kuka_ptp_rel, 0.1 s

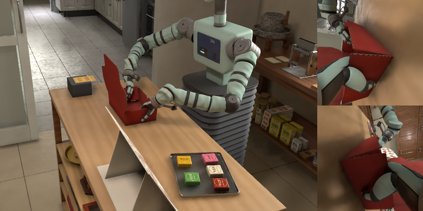R joints 44 54 -49 102 74 -33 -30, 542 -128 30, 53 12 -84, 19 95 26, 30, tips 12 23 103, 18 66 105, 4 64 105. L joints 47 36 -37 88 83 -66 -44, 574 104 16, 49 2 -87, 1 100 3, 3, tips 7 -33 103, 14 -48 102, 3 -50 103. Torso joints 247. Base. Camera 1391 1385 877, -52 -73 -46, -83 56 5

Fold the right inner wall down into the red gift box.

R: PTP_REL {A1 0.51, A2 -0.21, A3 -0.17, A4 0.22, A5 -1.37, A6 -1.86, A7 1.84}
R: GRIP(13.1)
R: SET_thumb({thumb_x 0.4, thumb_y 1.1, thumb_z -0.2})
R: SET_index({index_x 0.5, index_y -0.9, index_z -0.2})
L: GRIP(0.0)
